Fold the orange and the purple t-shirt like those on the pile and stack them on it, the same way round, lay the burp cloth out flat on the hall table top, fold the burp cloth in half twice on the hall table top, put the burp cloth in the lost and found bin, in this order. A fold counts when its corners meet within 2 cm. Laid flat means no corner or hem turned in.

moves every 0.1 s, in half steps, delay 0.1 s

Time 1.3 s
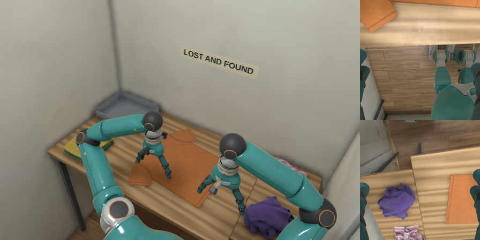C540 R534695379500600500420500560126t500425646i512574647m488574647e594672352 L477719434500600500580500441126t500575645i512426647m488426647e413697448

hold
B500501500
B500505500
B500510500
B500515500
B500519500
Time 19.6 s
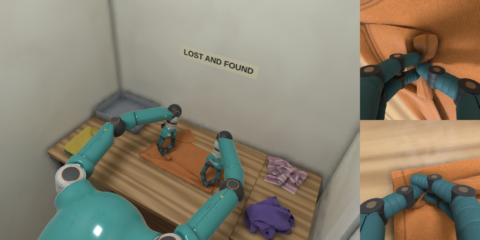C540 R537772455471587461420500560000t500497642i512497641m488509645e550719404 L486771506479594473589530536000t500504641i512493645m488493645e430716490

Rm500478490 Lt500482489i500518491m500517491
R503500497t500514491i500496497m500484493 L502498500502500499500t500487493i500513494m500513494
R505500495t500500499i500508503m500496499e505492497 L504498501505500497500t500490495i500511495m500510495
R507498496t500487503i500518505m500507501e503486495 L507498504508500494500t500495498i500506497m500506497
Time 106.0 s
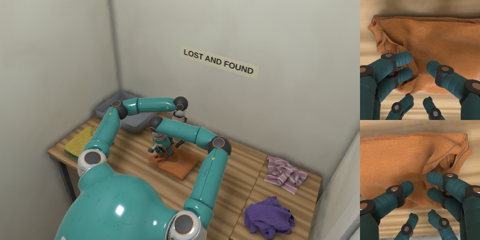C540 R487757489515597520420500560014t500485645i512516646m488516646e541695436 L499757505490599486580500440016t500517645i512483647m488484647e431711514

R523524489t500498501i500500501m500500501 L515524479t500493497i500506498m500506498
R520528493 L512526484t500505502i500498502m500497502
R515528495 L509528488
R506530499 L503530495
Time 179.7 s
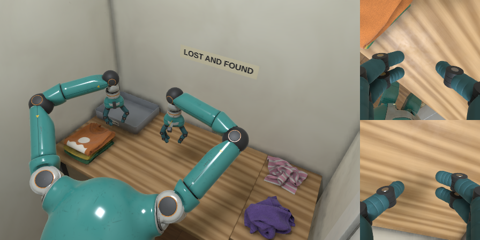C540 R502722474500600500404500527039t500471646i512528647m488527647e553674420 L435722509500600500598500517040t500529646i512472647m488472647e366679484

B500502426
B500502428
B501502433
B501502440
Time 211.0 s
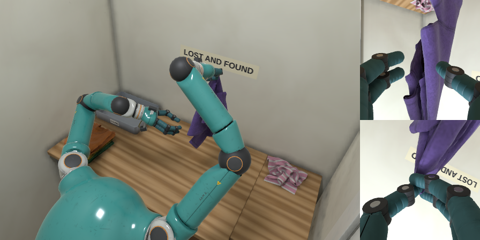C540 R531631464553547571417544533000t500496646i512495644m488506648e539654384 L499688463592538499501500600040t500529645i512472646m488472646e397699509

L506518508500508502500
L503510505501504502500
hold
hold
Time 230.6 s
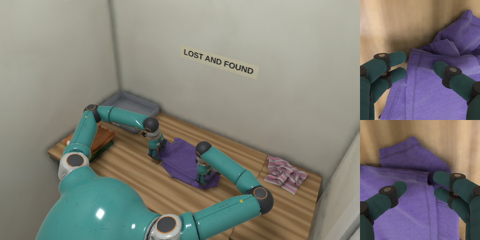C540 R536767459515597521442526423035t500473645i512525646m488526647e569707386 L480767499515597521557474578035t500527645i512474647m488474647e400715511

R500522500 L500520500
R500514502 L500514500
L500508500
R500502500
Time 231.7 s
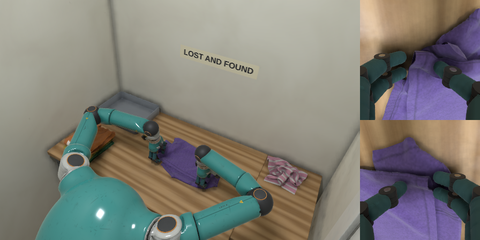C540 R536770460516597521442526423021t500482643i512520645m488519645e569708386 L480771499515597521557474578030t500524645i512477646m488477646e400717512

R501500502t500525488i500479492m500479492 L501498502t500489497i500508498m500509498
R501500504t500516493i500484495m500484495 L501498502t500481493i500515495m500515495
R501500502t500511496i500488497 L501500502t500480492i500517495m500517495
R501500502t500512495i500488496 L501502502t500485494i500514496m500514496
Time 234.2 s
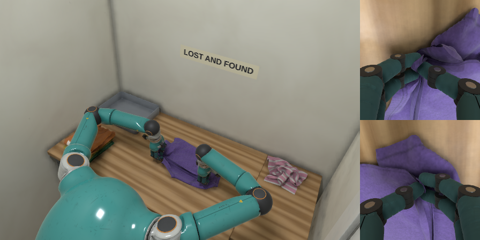C540 R537771461516597521442526423000t500497641i512507644m488507645e569709387 L481771500515597521557474578000t500505642i512494644m488492646e401717511

R503482505 L501482504
R503476505 L502474507
R503472505 L504470507
R503468505 L507468506
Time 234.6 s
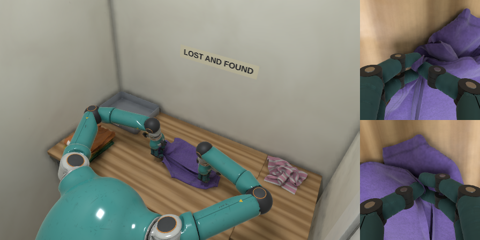C540 R538767462516597521442526423000t500497641i512507644m488507645e569707387 L482767501515597521557474578000t500505642i512494644m488492646e401716511

R504466507 L507466506
R506466510 L504464507
R504470507 L504466507e502480499
R503474503 L505472505e507480498
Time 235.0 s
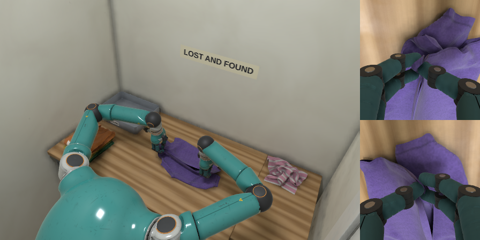C540 R539759464516597521442526423000t500497641i512507644m488507645e568704388 L483758503515597521557474578000t500505642i512494644m488492646e402711511

R503480503e499486498 L505480503
R503488503e498490500 L503486503
R501494502e498492501
hold
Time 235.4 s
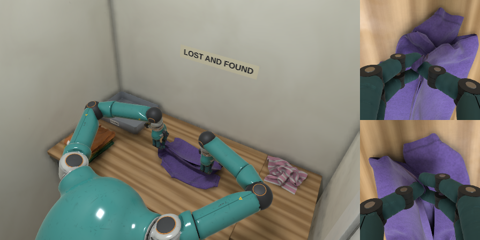C540 R539756464516597521442526423000t500497641i512507644m488507645e568702388 L484755504515597521557474578000t500505642i512494644m488492646e403709511

hold
hold
hold
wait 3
R503492505502500499500 L503492505
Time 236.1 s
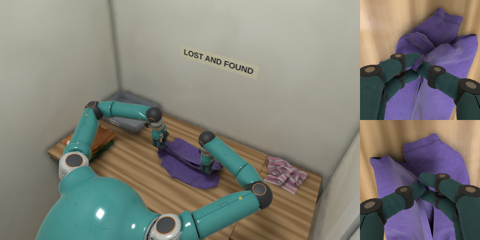C540 R539755464516597521442526423000t500497641i512507644m488507645e568702388 L484755504515597521557474578000t500505642i512494644m488492646e403709511

R506482508 L506482510502500499500
R511470515503500497500 L513472515505500497500
R514460520505500497500 L515462522505500495500
R517450523507500496500 L518452527505500495500
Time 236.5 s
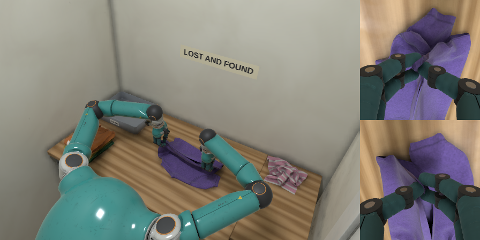C540 R541750467518596523443529423000t500497641i512507644m488507645e567700389 L486750506516596523557472577000t500505642i512494644m488492646e404707510

R518442521508500494500 L518446527507500496500
R516438520508500494500 L519442523510500494500t500485492
R512436519508500494500 L518438521510500494500
R511436515508500494500 L512436517508500494500
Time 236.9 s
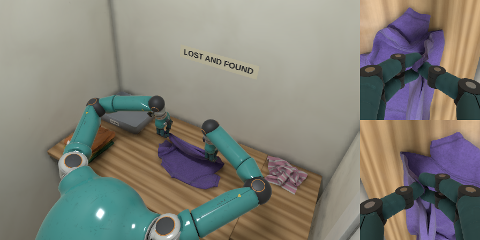C540 R545739471521594527444534425000t500497641i512507644m488507645e566696389 L490739511520594528556466576000t500505642i512494644m488492646e406703510

R510436511508500494500 L505436514508498494500
R507436506510500494500e491470494 L500434508510500494500
R504436499510500494500 L497430503510500492500
R499434494510500492500 L494432499510500492500
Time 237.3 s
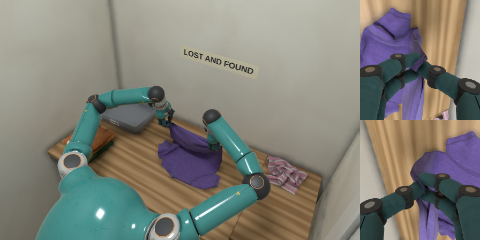C540 R547725474525591533446542427000t500497641i512507644m488507645e564691390 L491725515524591533554459573000t500505642i512494644m488492646e408698508

R494432490510500492500 L493434494510500494500
R493432488510500492500 L494438492510500494500
R493434486508500494500 L494438490510500494500e495466488
R491434486508500494500 L493438488510500494500e491460486
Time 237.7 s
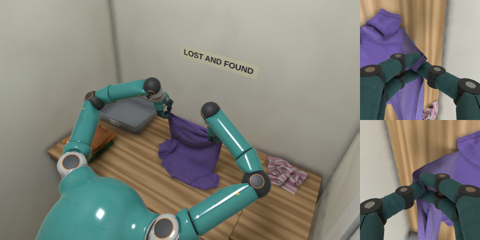C540 R546708472530586541449551431000t500497641i512507644m488507645e562684387 L490708514530587540551450570000t500505642i512494644m488492646e407689506

R491432486510500494500 L491436487510500494500e486454482
R491430486510502492500 L489432485510500492500e488458483
R491430486510502492500 L489428485510500492500e494464484
R491434487510500494500 L489428487508500494500
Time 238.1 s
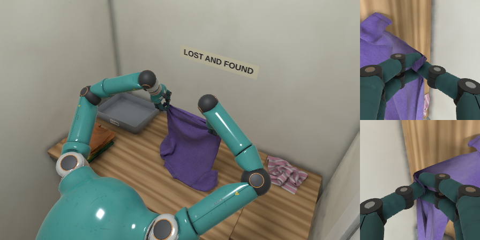C540 R544693469535581546451558435000t500497641i512507644m488507645e559677385 L488694511534582547549442566000t500505642i512494644m488492646e404681502

R491436487510500494500 L489426487508500494500
R491436487508500492500 L491430487510500492500
R490436489508500492500e483470492 L491434487512498493500
R493436488510500492500 L491436487512498493500
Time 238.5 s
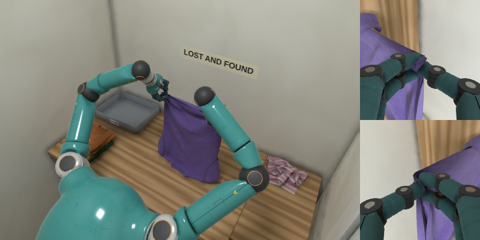C540 R542679466539576552455565439000t500497641i512507644m488507645e556672384 L486678508538576552545435561000t500505642i512494644m488492646e404674499

R493434486510500492500 L493434486510500492500
R491436486510500492500 L495436486510500492500
R491436487510500492500 L493436488510500494500
R493442488510500494500 L492442490510500494500
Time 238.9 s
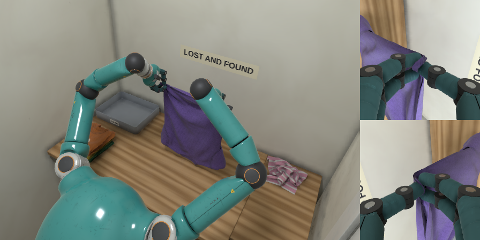C540 R540664463543570557458572444000t500497641i512507644m488507645e552666383 L484663505542570558541428556000t500505642i512494644m488492646e405668495

R494450490510500494500 L494448490508500494500
R494462492507500496500 L496462491507500496500
R493472494503500497500 L496474493505500497500
R496486499 L497486497
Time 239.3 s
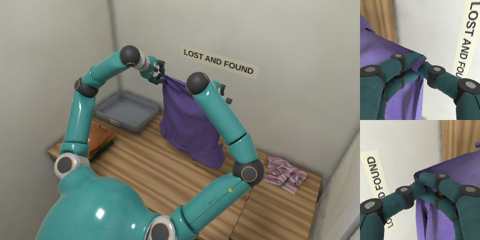C540 R539654461546565561461576448000t500497641i512507644m488507645e550663382 L483653503545565562539424552000t500505642i512494644m488492646e406665492

hold
R500500500
hold
L500500500
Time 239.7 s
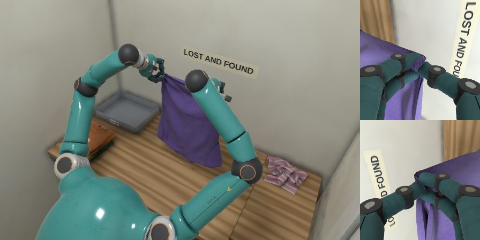C540 R539653461546564561462576448000t500497641i512507644m488507645e550663383 L483652503545564562538423552000t500505642i512494644m488492646e406664492

hold
hold
hold
hold
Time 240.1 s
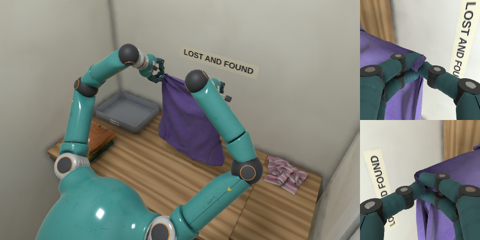C540 R538653461546564561462577448000t500497641i512507644m488507645e549663383 L483652503545564562538423552000t500505642i512494644m488492646e406664492

hold
hold
hold
hold
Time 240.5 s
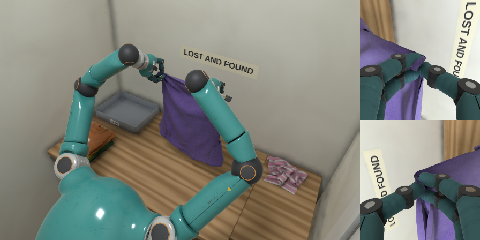C540 R539653461546564561462577448000t500497641i512507644m488507645e550663383 L483652503545564562538423552000t500505642i512494644m488492646e406664492

hold
hold
hold
hold
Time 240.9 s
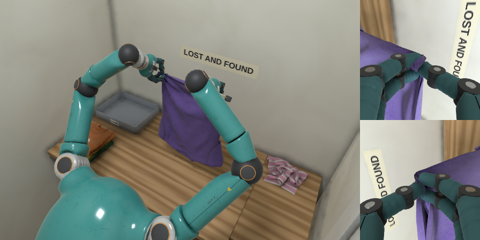C540 R539653461546564561462577448000t500497641i512507644m488507645e550663383 L483652503545564562538423552000t500505642i512494644m488492646e406664492

hold
hold
hold
hold
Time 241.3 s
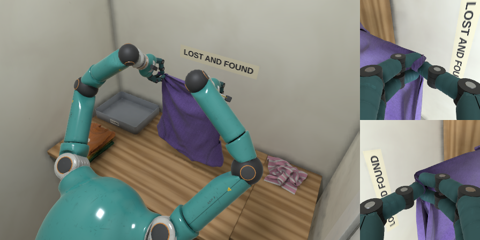C540 R539653461546564561462577448000t500497641i512507644m488507645e550663383 L483652503545564562538423552000t500505642i512494644m488492646e406664492

hold
hold
hold
B503500494
B510500479
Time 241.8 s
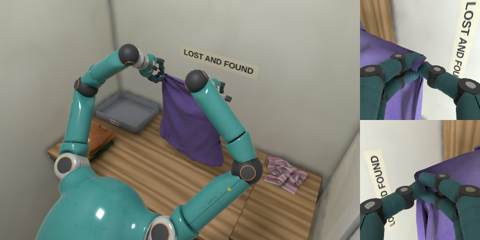C540 R539653461546564561462577448000t500497641i512507644m488507645e550663382 L483652503545564562538423552000t500505642i512494644m488492646e407664492

B518500462
B523500451
B524501450
B519501460
